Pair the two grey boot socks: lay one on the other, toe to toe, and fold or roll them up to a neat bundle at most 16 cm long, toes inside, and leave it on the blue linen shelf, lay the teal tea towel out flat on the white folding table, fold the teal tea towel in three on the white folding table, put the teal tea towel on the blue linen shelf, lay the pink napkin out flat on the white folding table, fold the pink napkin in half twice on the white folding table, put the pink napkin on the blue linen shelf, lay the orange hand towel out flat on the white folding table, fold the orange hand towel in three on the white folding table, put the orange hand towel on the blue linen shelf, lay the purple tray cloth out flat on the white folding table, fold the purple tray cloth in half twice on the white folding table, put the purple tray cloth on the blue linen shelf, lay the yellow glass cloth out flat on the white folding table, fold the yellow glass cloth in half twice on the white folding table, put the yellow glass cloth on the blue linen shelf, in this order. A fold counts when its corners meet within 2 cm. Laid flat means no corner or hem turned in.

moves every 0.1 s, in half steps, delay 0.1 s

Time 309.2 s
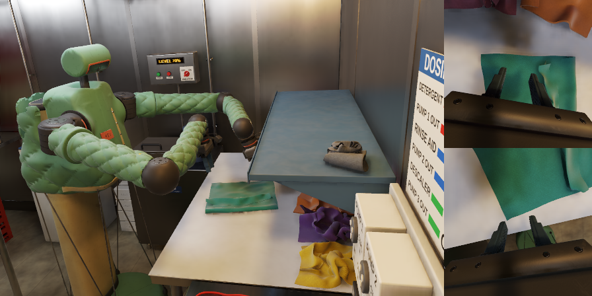C520 R475659631517598496474500403041e439609510 L533660614536593491475500403044e492607743

hold
L498496499500500500494
L497496500
hold
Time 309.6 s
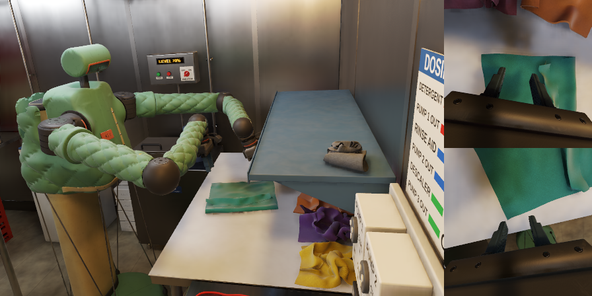C520 R474659631517598496475500403041e439609510 L533660614536593491475500403047e492607744

hold
hold
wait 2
R495498496 L497496497
L495496496
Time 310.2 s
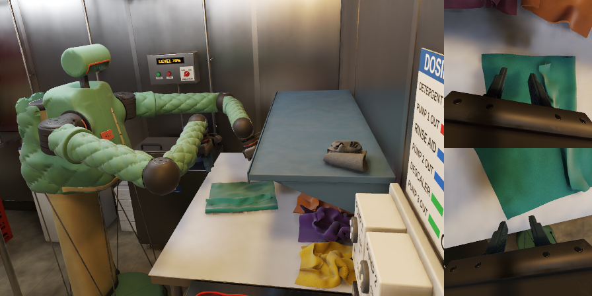C520 R474660631517598496475500403041e439609510 L533660615536593491475500403041e492607744

hold
R498496499
L498498499
R497498497
R497502492500498500500 L500502494
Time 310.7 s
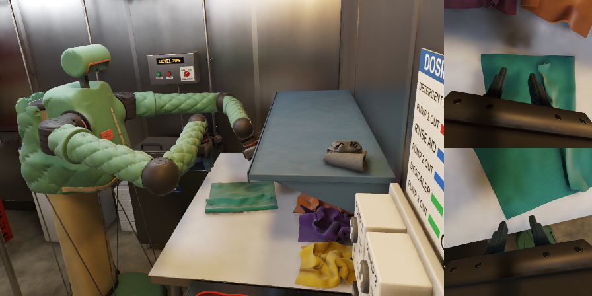C520 R474659630517598496475500403041e439608510 L533660614536593491475500403041e492607744

R497508485500496500504 L502506491500496500500e506504481
R498514469500494500500 L509512484502492501500
R497520458500492500500 L514518478502490504500
R497526451500490500500 L516526472502488507500
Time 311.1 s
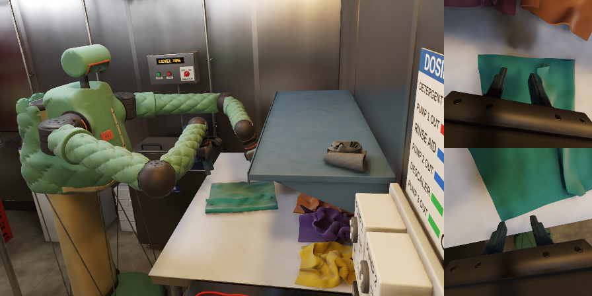C520 R474662626517599496478500402045e437610507 L535662612536593492479500402041e493607741

R499532449500488500500 L517530470500488506500
R499532449500488500500 L520530470500488506500
R497532451500488500500 L519530472500488506500
R496530449500490500503 L516528475500488506500
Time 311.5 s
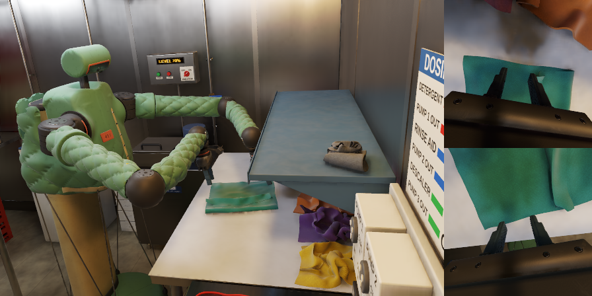C520 R475670615517599498487500401045e429612498 L540669606531595496488500401041e495611732

R496526455500492500500 L514524478500488503500
R499518467498494499496 L511514483500492503500
R498510480498496499500 L506508490500496503500e503506471
R497502492500498500500
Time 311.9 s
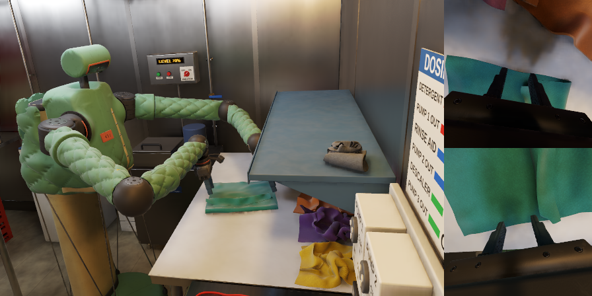C520 R474675606517598498492500400046e421614490 L543675601528596499495500400041e496615725

hold
R499498502 L497498500
hold
hold
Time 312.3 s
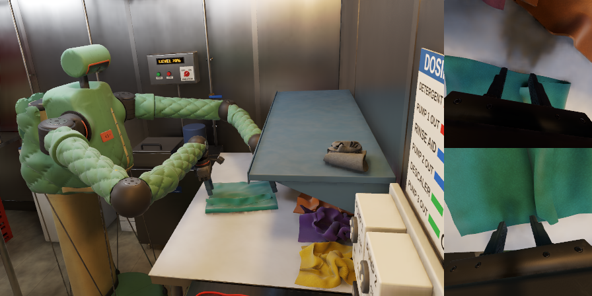C520 R474676605517599499493500400044e420614489 L543675601528596499495500400041e496614724

hold
hold
L497496503
R499496504 L499496504
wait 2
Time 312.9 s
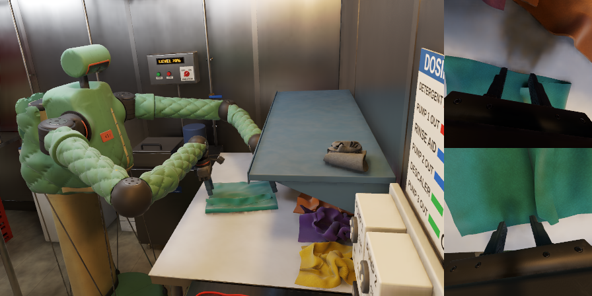C520 R474676606517599499493500400044e420614489 L543675601528596499495500400041e496614724

hold
R498502499 L499500502
R498508499 L497506503500498500500
R500514497 L497512503
R501516498 L497516500
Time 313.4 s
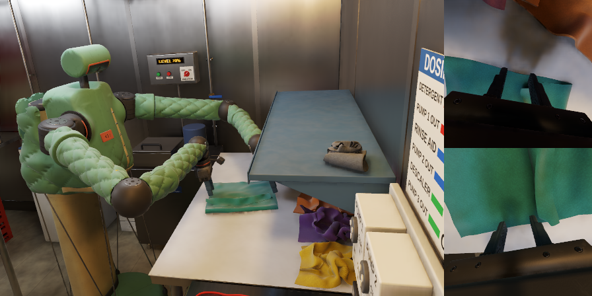C520 R475677606517599499493500400044e420615489 L543676601528596499496500400041e496614724

R501514498 L497516500
R498510499 L499512502
R497504500 L499504502498500499500
hold
